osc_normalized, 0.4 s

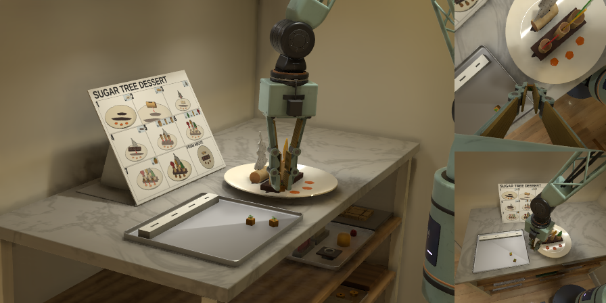R 549 184 74, 1 0 -100, -95 -31 -1, 15. Base. Camera 583 1933 608, 6 -96 -26, -100 -7 4

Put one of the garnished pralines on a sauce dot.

[-0.101, -0.205, 0.013, -0.003, 0.008, 0.381, 0.87, 0.000, 0.000, 0.000]
